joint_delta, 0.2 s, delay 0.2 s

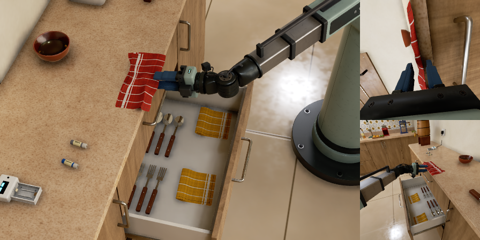R joints -5 82 103 103 -84 -49 3, 897 -94 443, 70 -70 -17, -12 12 -98, 30. Camera 1451 991 1770, -31 -54 -78, -86 51 -1

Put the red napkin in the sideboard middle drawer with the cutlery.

R502500501501500502500470
